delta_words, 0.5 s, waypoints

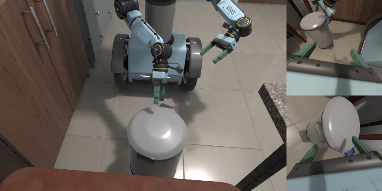R 76 687 560, -4 72 -69, -28 -67 -69, 110. L 323 624 780, -75 52 -41, -26 35 90, 110. Camera 1085, 1 76 65, 100 -1 0

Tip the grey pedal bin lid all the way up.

R right 8 away 3 tipnear 1 ccw 1 tipright 2
